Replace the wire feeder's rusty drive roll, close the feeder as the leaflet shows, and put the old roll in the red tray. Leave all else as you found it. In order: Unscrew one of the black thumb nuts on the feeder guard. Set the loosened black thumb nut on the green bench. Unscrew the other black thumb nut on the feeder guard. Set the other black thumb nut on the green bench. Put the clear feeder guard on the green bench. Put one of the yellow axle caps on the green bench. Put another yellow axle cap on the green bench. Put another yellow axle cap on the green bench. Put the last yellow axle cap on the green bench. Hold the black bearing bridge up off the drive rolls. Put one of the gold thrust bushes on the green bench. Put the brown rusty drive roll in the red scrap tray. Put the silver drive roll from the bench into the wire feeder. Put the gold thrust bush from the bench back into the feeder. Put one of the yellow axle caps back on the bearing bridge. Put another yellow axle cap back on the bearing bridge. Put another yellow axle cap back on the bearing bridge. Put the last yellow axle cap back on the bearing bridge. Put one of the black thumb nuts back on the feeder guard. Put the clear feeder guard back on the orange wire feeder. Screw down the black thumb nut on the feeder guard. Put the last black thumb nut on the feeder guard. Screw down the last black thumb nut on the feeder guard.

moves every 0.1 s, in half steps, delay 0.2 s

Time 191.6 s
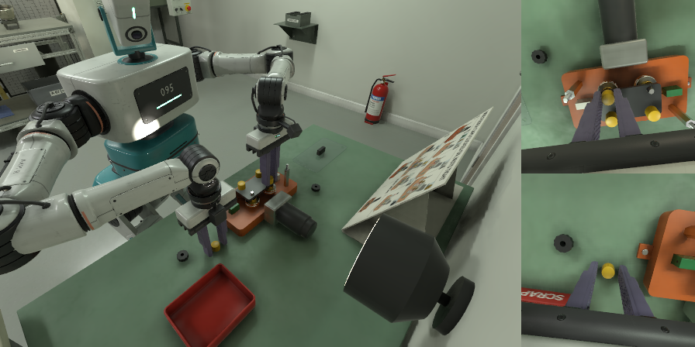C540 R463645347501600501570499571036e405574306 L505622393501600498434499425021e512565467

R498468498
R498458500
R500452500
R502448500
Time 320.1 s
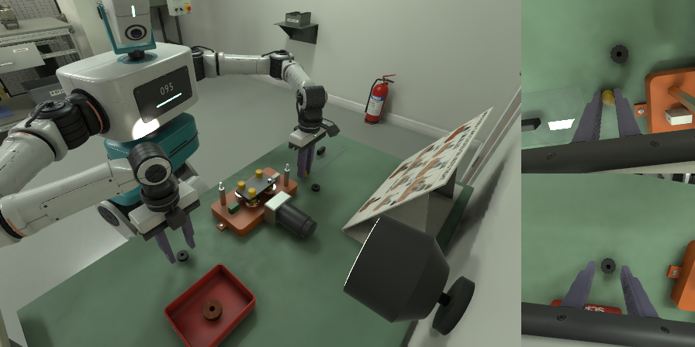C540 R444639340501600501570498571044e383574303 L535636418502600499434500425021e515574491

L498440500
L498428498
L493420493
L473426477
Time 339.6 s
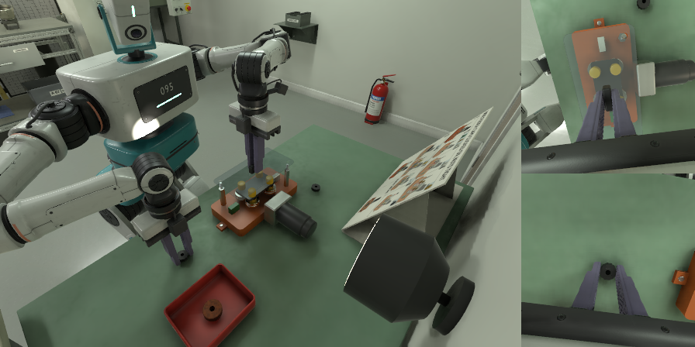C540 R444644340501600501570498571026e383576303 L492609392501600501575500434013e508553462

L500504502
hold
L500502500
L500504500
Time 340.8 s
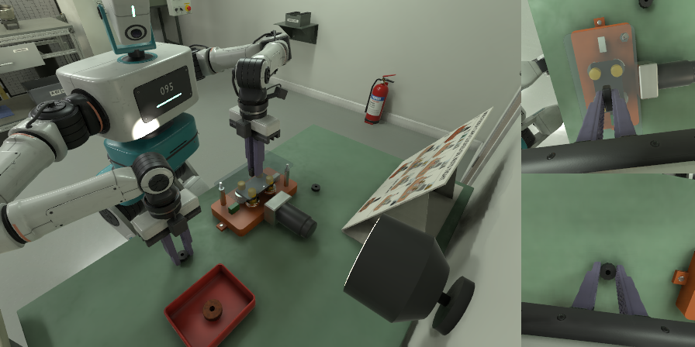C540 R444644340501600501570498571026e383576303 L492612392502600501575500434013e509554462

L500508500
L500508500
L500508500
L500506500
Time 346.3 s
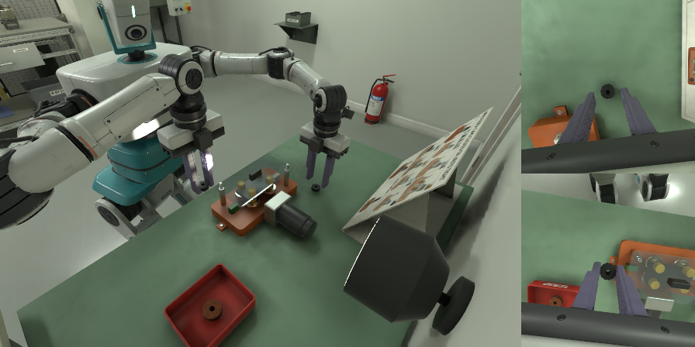C540 R460609369501600500570499571026e418555313 L539632403501600501573500432044e513568472

R525514542
R515526526
R504528511
R498522502 L500500500
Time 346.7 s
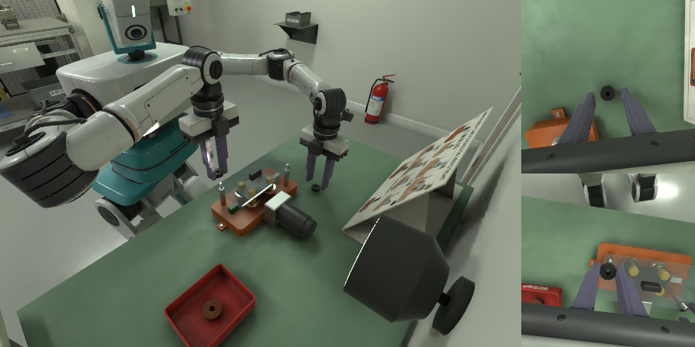C540 R465611379501600500570499571026e428555319 L540633403502600501573499432044e513568472

R499512496
R500506498
hold
hold
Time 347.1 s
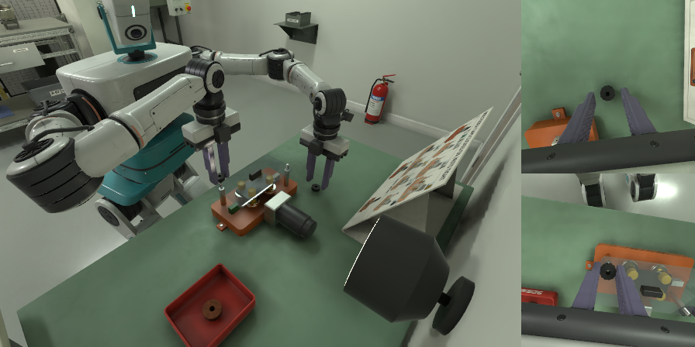C540 R465615379501600501570498571026e427557318 L540633403502600501573499432044e513568472

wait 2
R500502498
R500504498
R500504500
R500504500
R500504500
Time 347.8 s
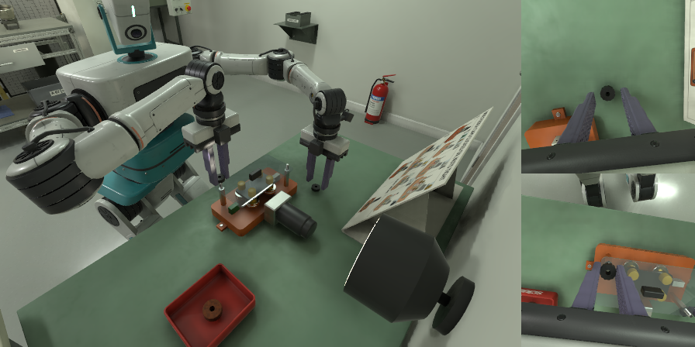C540 R465615379501600501570498571026e427557318 L540633404502600501573499432044e513568472

R500504500
R500504500
R500504500
R500504498
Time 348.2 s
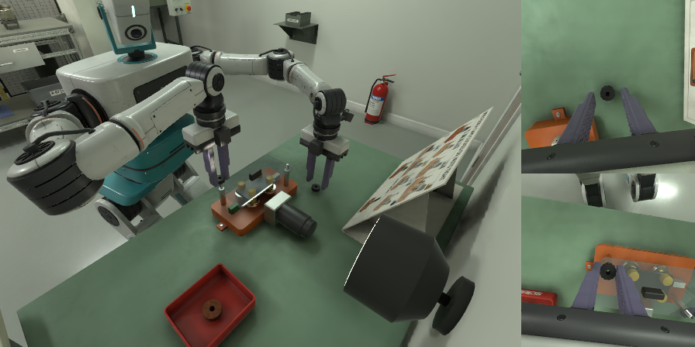C540 R465616379501600501570498571026e427558318 L540633404502600501573499432044e513568472

R500504498
R500504500
R500506500
hold
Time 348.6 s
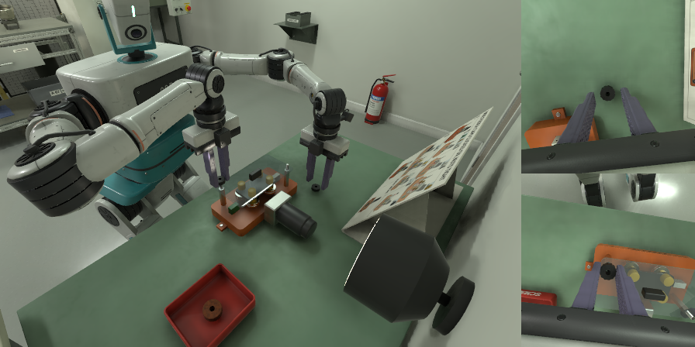C540 R465617379502600501570498571026e427558318 L540633404502600501573499432044e513568472

R500504500
R500504500
R500504500
hold
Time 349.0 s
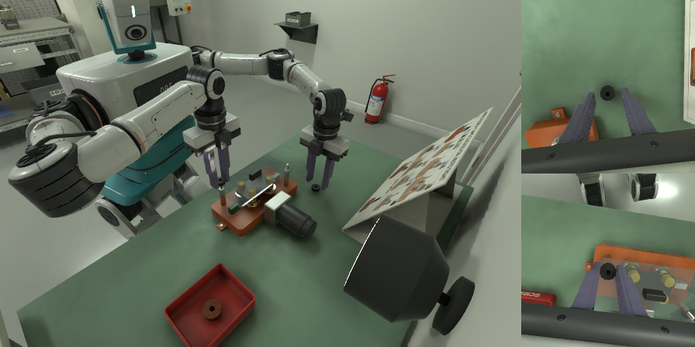C540 R465618379501600501570498571026e427559318 L539633403502600501573499432044e513568472

R500502500
R500504500
R500504500
R500504500
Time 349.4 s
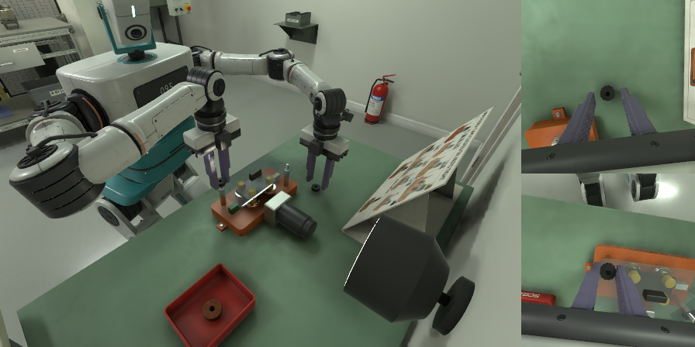C540 R465619379502600501570498571026e427559317 L540633404502600501573499432044e513568472

R500504498
R500506498
R500500500
hold
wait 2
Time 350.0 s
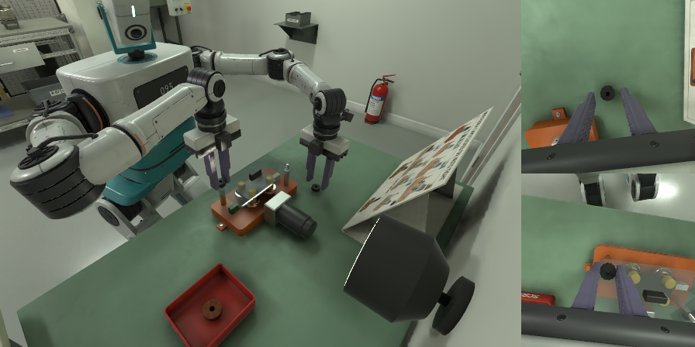C540 R465619379501600501570498571026e428559317 L540633404502600501573499432044e513568472

hold
hold
R500500498500500500507
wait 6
R500500498500504500500
R500500498500516500500
R500500498498528500500
R500500498500532500500
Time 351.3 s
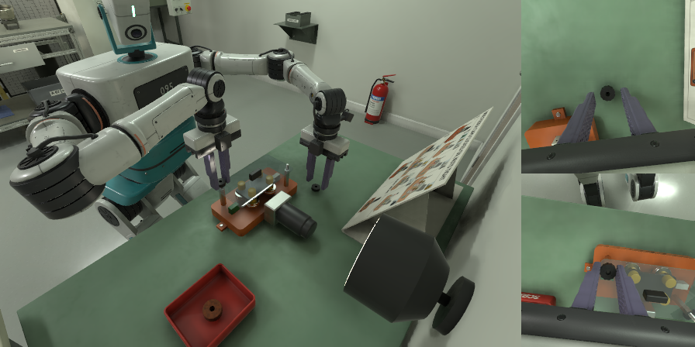C540 R465619379502600501574498568027e427559317 L540633404502600501573499432044e513568472

R500500498500530500500
R500500498498530500500
R500500498500532500500
R500500498500532500500
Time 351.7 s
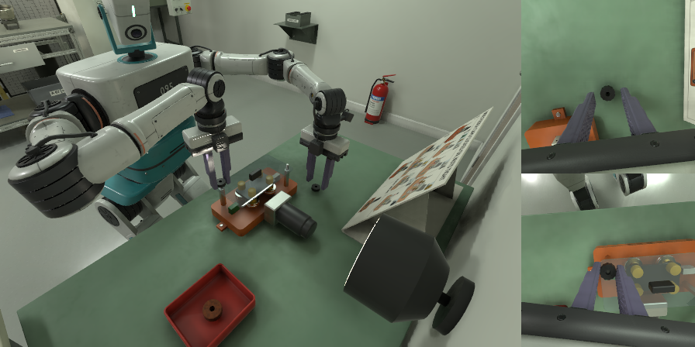C540 R465619380502600500587498549027e427558318 L540633404502600501573499432044e513568472

R500500498498530500500
R500500498498530500500
R500500498500530500500
R500500498500530500500
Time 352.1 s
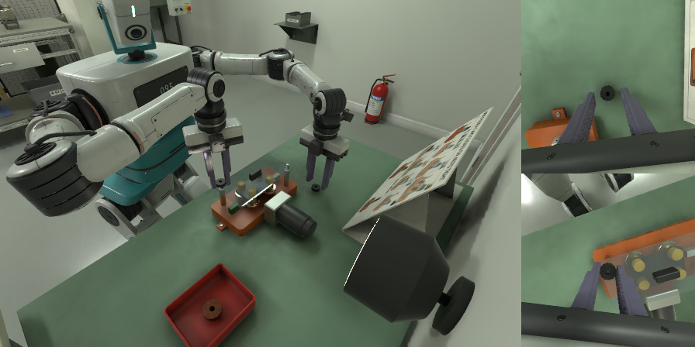C540 R466619381502600500596498527027e427558318 L540633404502600501573499432044e513568472

R500500498498530502500
R500500498500530502500
R500500498500530500500
R500500498498532500500
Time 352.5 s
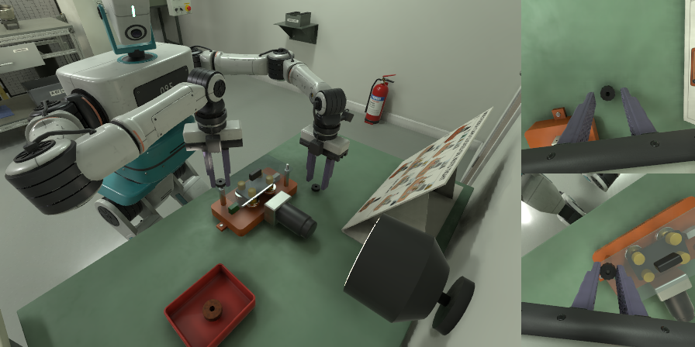C540 R466619382501600500600499504027e427557318 L540633404502600501573499432044e513568472

R500500498498532500500
R500500498500530500500
R500500498500524500500
R500500498500514500500
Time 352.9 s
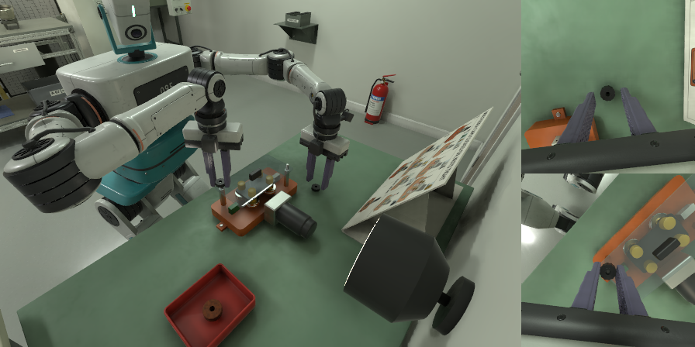C540 R467619383501600500598499481027e427556318 L540633404502600501573499432044e513568472

hold
hold
R500500498498512500500
R500500498498540500500
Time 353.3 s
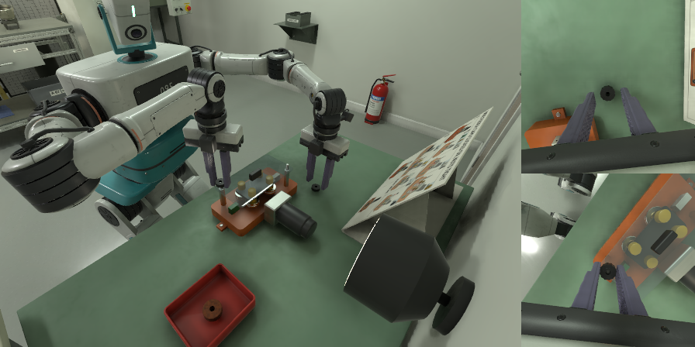C540 R467619383501600500597499475027e427556318 L540633404502600501573499432044e513568472

R500500498500564500500
R500500498500574500500
R500500498500576502500
R500500498500574502500
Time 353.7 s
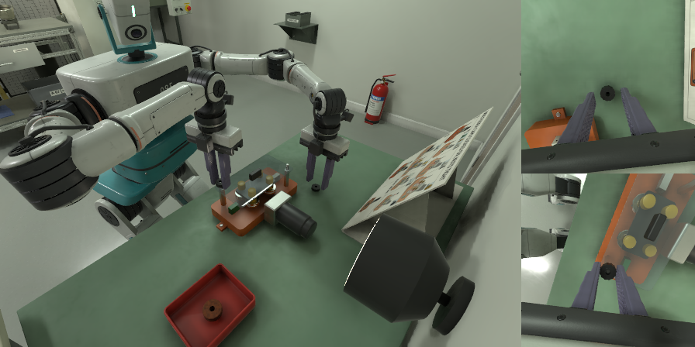C540 R469619384501600499578499437027e426555318 L540633404502600501573499432044e513568472

R500500498498574500500
R500500498498576500500
R500500498500576500500
R500500498500574500500
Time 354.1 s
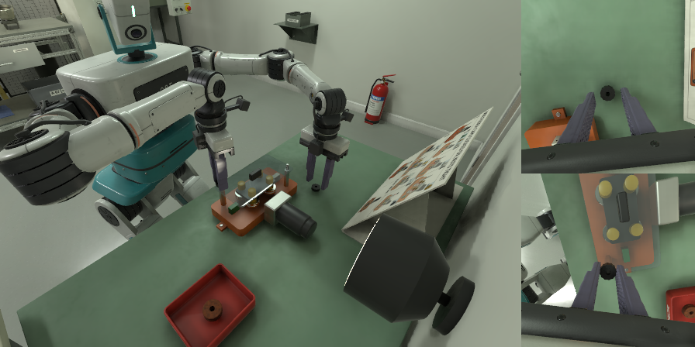C540 R471619383500600499531499405027e426553318 L540633404502600501573499432044e513568472

R500500498500574502500
R500500498500574502500
R500500498500574500500
R500500498498574500500
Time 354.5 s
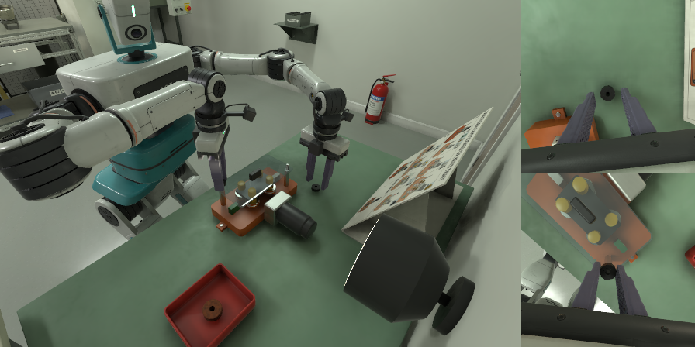C540 R473619382499600500475499403027e425551318 L540633404502600501573499432044e513568472

R500500498498574500500
R500500498500574500500
R500500498500574500500
R500500498500576500500
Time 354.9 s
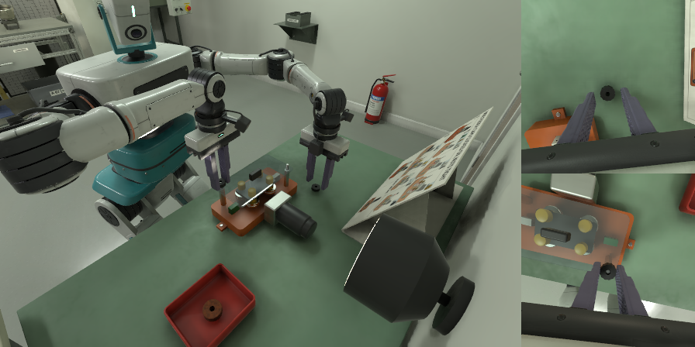C540 R474619380499600500426499433027e424548319 L540633404502600501573499432044e513568472

R500500498500574500500
R500500498498574502500
R500500498498574502500
R500500498500574500500
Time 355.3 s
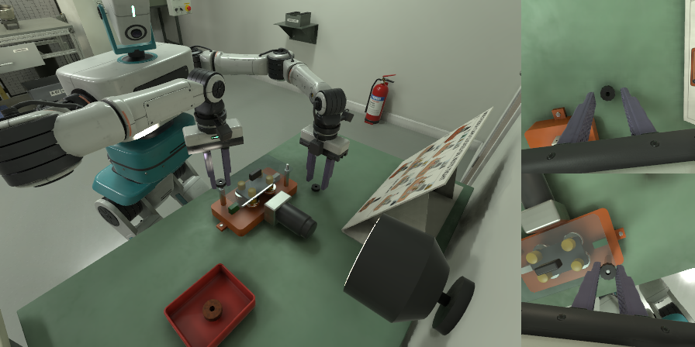C540 R473619377499600501401499484027e424546319 L539633404502600501573499432044e513568472

R500500498500572500500
R500500498500554500500
R500500498498530500500
R500500498498516500500
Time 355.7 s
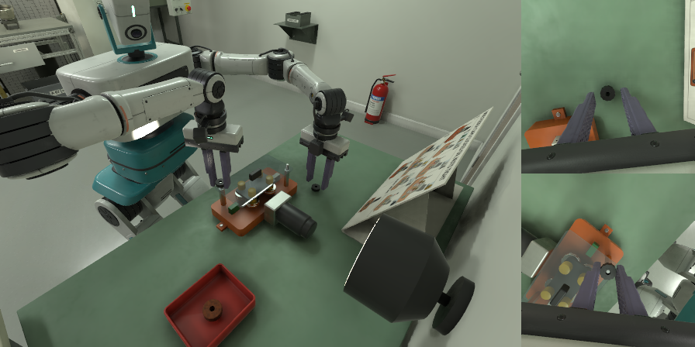C540 R472619376499600502406499534027e423543320 L540633404502600501573499432044e513568472

R500500498500512500500
R500500498500512500500
R500500498498512500500
R500500498498512500500
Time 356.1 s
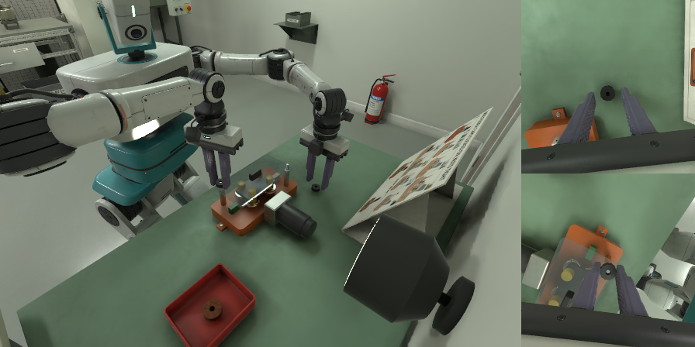C540 R471619375499600502411499545027e423543320 L540633404502600501573499432044e513568472

R500500498500512500500
R500500498500512500500
R500500498498514500500
R500500500498516502500
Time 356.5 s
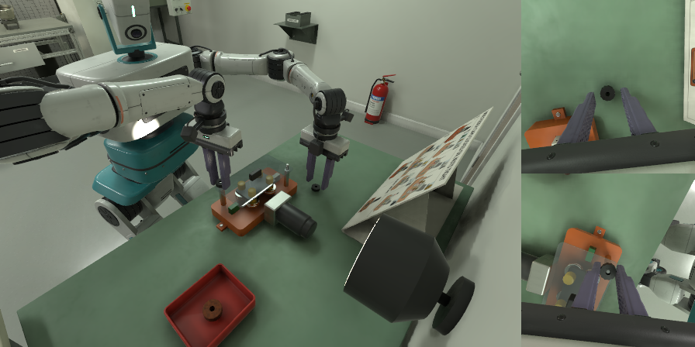C540 R471619375500600502416499553027e421535323 L539633404502600501573499432044e513568472

R500502500498518500500
R500502500500518500500
R500502498500516500500
R500502498498514500500
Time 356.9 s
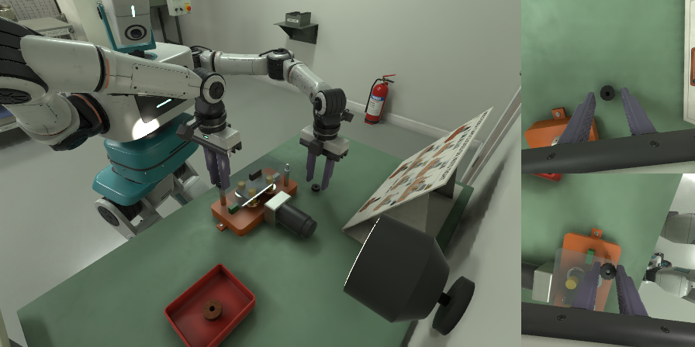C540 R470619375499600502424498565027e417521333 L539633404502600501573499432044e513568472

R500500498498510500500
hold
hold
R500500500500500500515
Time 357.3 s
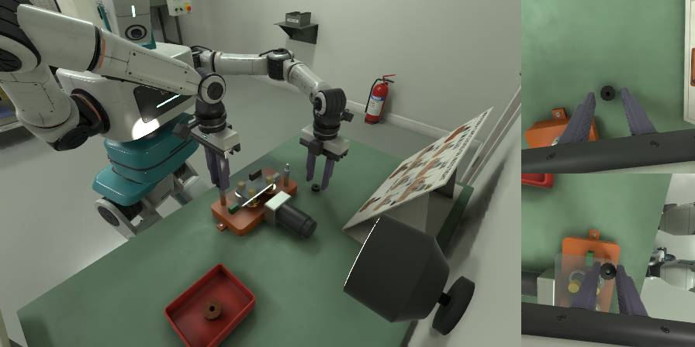C540 R470619375500600502429498570027e416515338 L540633404502600501573499432044e513568472

hold
hold
hold
hold
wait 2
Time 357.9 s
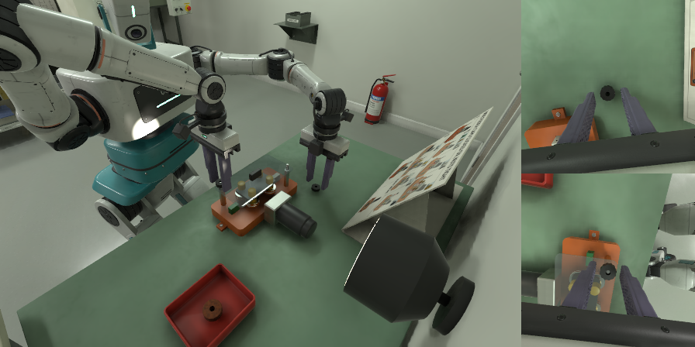C540 R470619375500600502429498570042e416515338 L540633403502600501573499432044e513568472

R500500500500474500500
R500500500500426500500
R500500500500394500500
R500500500500384500500
R502500502500384500500
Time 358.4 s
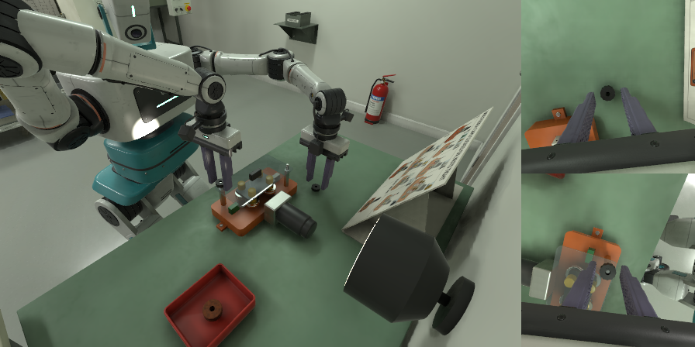C540 R471619376499600502408498539042e417520334 L540633404502600501573499432044e513568472

R502500502500384500500
R500500500500384500500
R498500498502384500500
R498502500502384500500
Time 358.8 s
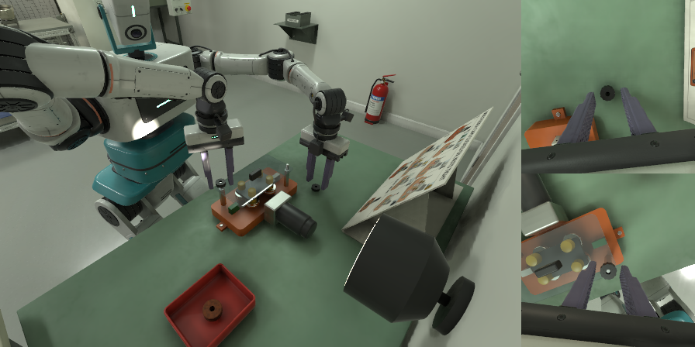C540 R474619379498600500412498452042e420528327 L540633404502600501573499432044e513568472

R500502500500384498500
R502500500500384498500
R500500500500384500500
R500500500500384500500
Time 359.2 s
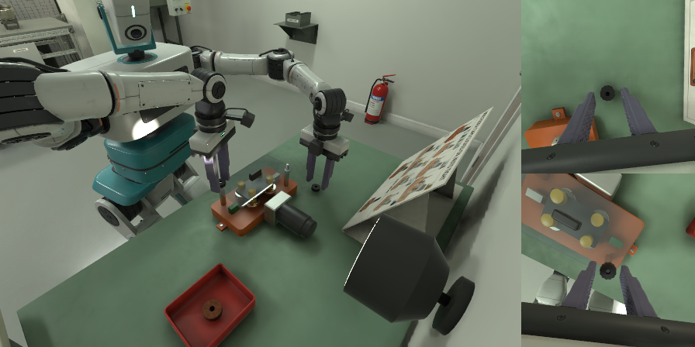C540 R473619382499600499482499402042e422536323 L540633404502600501573499432044e513568472

R500500500500384500500
R500500500500410500500
R500500500500458500500
hold
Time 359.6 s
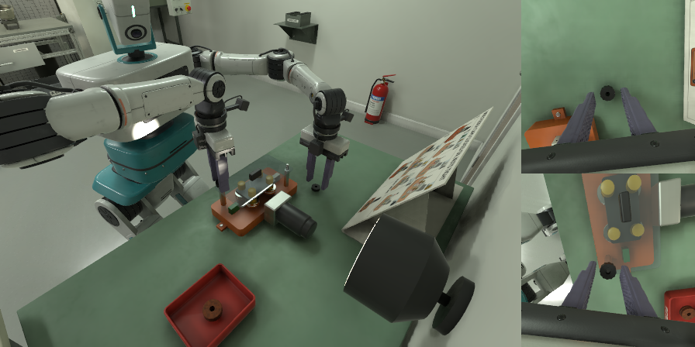C540 R469619384500600499564499423042e423543320 L540633404502600501573499432044e513568472

hold
hold
R500500500500500500500
hold
hold
R500500500500500500497
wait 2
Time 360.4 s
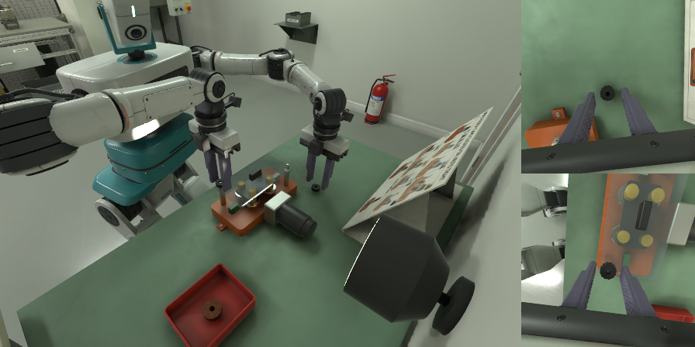C540 R469619383500600498571499430042e423543320 L540633404502600501573499432044e513568472

R500500500500500500497
hold
R500500500500500500497
hold
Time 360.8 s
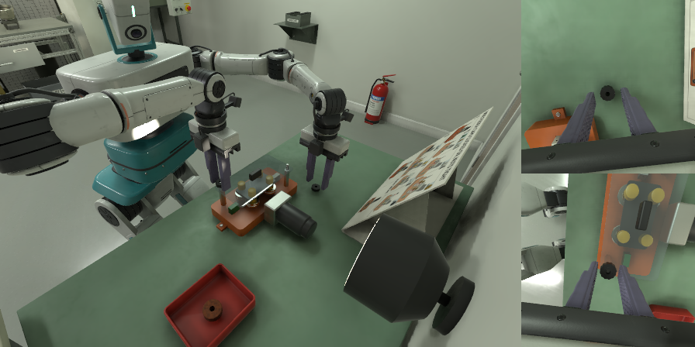C540 R469619383500600498571499430036e423543320 L540633403502600501573499432044e513568472

R500500500500500500497
hold
R500500500500500500497
hold
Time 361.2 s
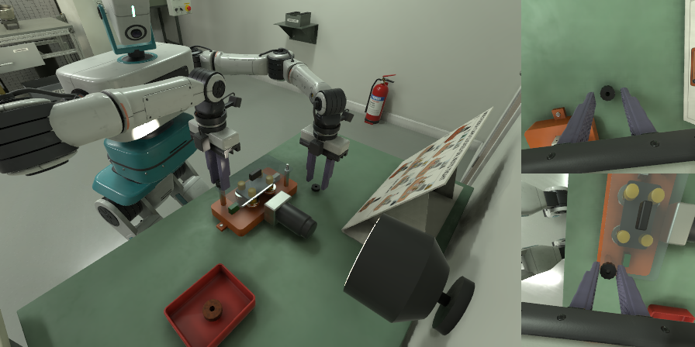C540 R469619383500600498571499430030e423543320 L540633403502600501573499432044e513568472

R500500500500500500497
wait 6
R500500502500518500500
R500500502500550500500
R500500502500570500500
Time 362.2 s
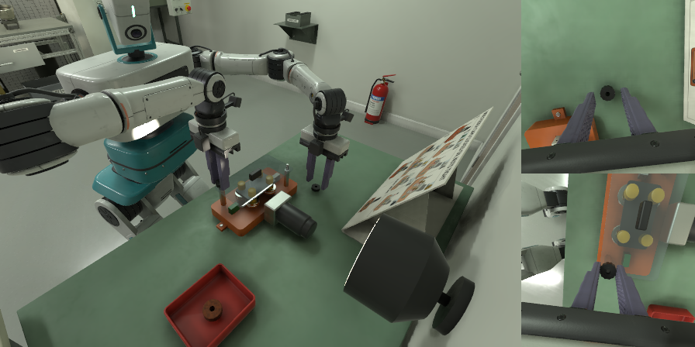C540 R469619383500600498570499429027e423543320 L540633403502600501573499432044e513568472

R500500500500576500500
R500500500500578500500
R500500500500578500500
R500500500500578500500
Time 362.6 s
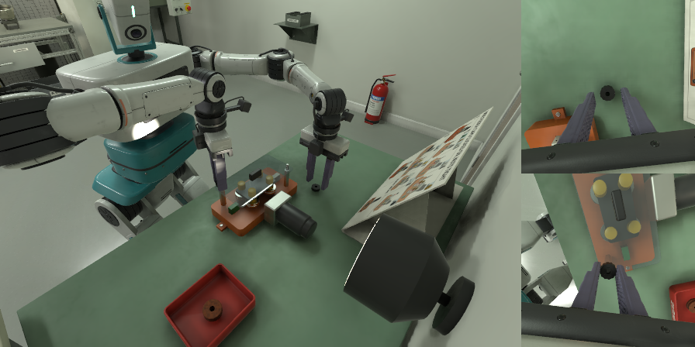C540 R471619383499600498524499403027e423540321 L540633404502600501573499432044e513568472

R500500500500578500500
R502500500500578500500
R502500500500576500500
R502500500500576500500
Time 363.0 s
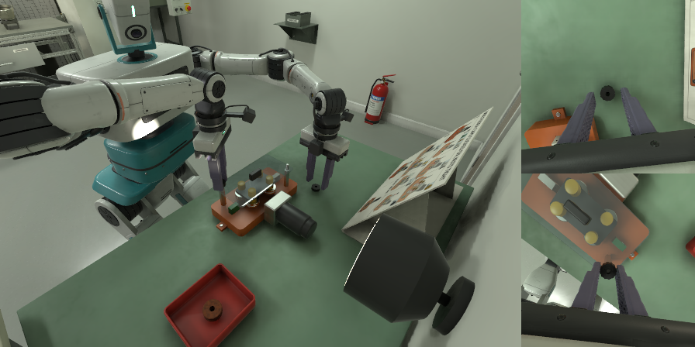C540 R473619382499600499465499406027e422537323 L540633404502600501573499432044e513568472

R500500500500578500500
R500500500500578500500
R500500500500578500500
R500500500500578500500
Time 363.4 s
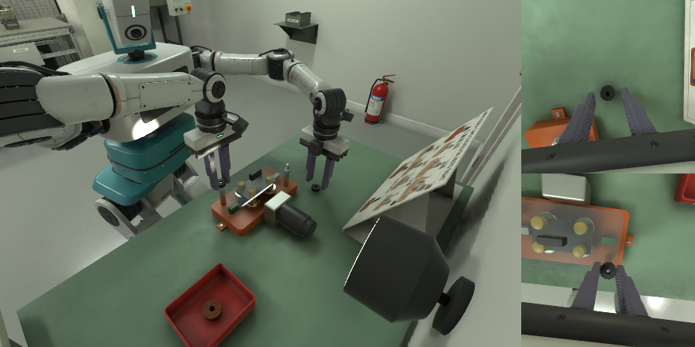C540 R474619379498600500418499442027e421533324 L540633404502600501573499432044e513568472

R500500500500576500500
R500500500500576500500
R500500500500578500500
R500500500500578500500
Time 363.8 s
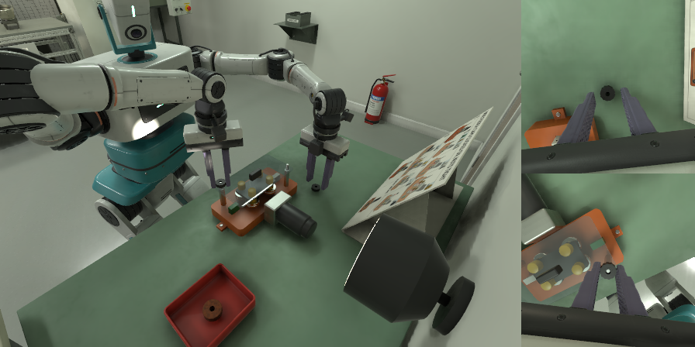C540 R473619377499600501400499498027e420529326 L540633404502600501573499432044e513568472

R500500500500572500500
R500500500500550500500
R500500500500528502500
R500500500500520502500
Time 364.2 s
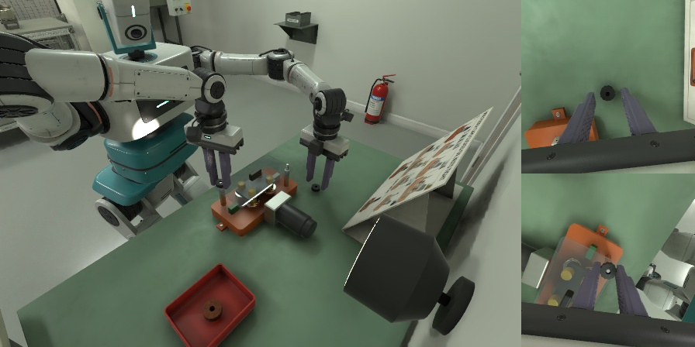C540 R471619376500600502414499551027e419526329 L540633404502600501573499432044e513568472

R500500500500518500500
R500500500500516500500
R500500500500516500500
R500500500500514500500
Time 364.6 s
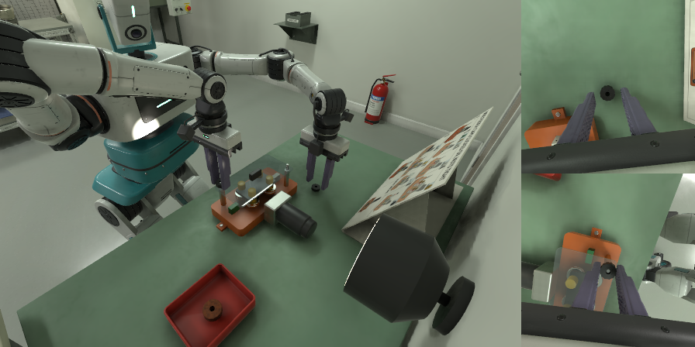C540 R471619375499600502423498564027e418520334 L539633403502600501573499432044e513568472

hold
R500500500500502500500
hold
hold
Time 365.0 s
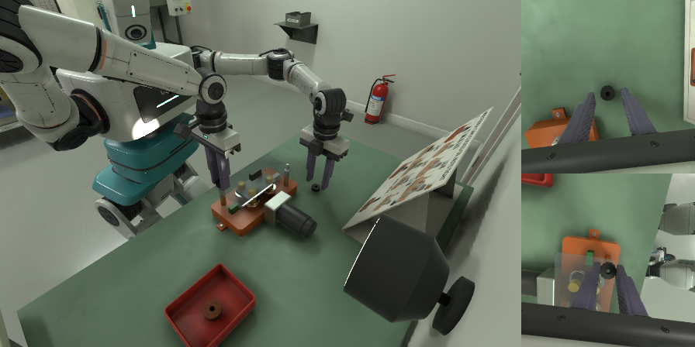C540 R470619375499600502429498570027e416516338 L540633404502600501573499432044e513568472

R500500500500500500515
hold
hold
hold
hold
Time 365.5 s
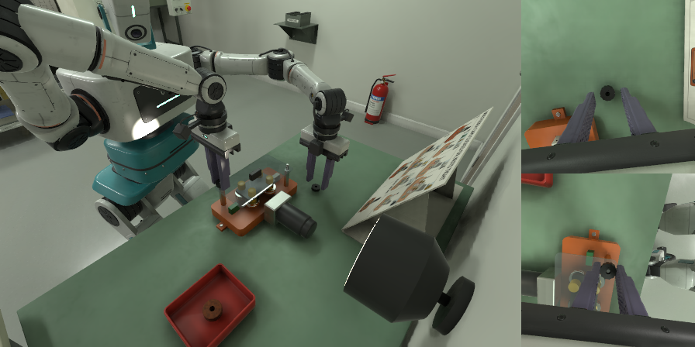C540 R470619375500600502429498570035e416515338 L540633403502600501573499432044e513568472

hold
hold
R500500500500478500500
R500500500500430500500
R500500500500396500500
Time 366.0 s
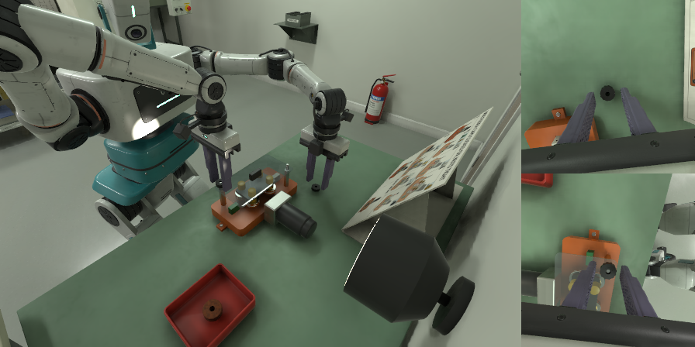C540 R470619375499600502424498565042e417516338 L540633404502600501573499432044e513568472

R500500498500386500500
R500500498500384500500
R500500500500384500500
R500500500500384500500
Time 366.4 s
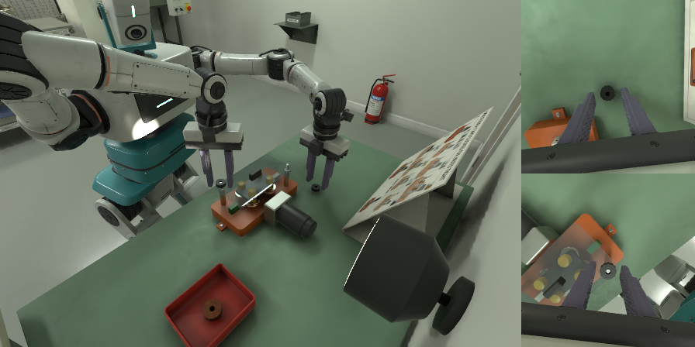C540 R473619377498600501401498486042e419524330 L540633403502600501573499432044e513568472

R500500500500384500500
R500500500502384500500
R500502500502384500500
R500502498500384498500
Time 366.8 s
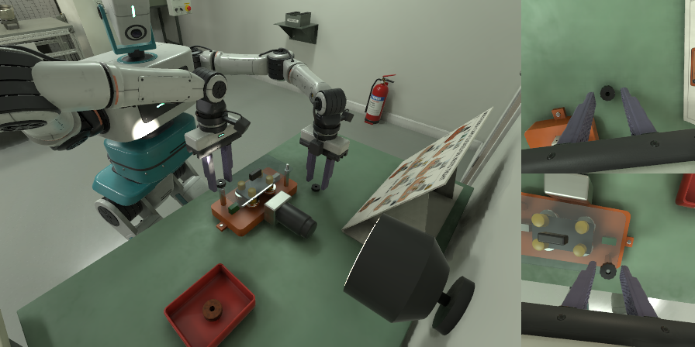C540 R473619381498600499449498414042e421532325 L540633404502600501573499432044e513568472

R500500500500384498500
R500500500500384500500
R500500500500384500500
R500500500500406500500
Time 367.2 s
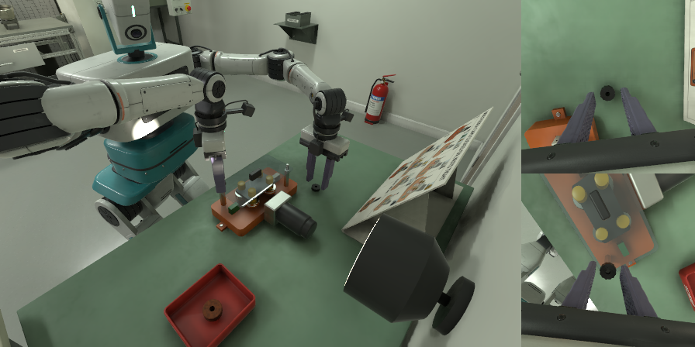C540 R471619383500600498535498406042e423540322 L540633404502600501573499432044e513568472

R500500500500452500500
R498500502
hold
hold
